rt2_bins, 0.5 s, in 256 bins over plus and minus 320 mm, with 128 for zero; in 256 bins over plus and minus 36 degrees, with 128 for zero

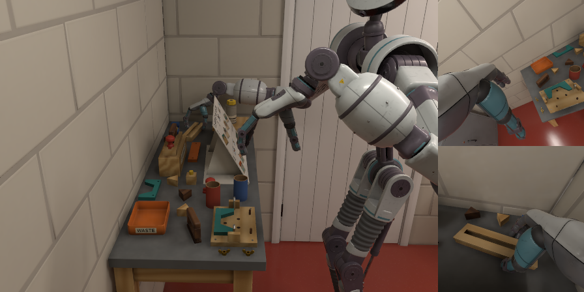R 707 -642 27, 11 36 -93, 95 -32 0, 68, tips 21 14 154, 30 102 155, 6 102 154. L 501 501 385, 0 0 -100, -100 0 0, 119, tips 21 14 152, 30 -130 154, 6 -130 154. Base. Camera 692 1511 815, -5 -92 -39, -100 5 0

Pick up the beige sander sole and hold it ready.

0 128 128 126 128 128 128 116 128 129 128 128 128 128 128 128 128 128 128 128 128 128 128 0 128 128 128 128 128 128 128 129 128 128 128 128
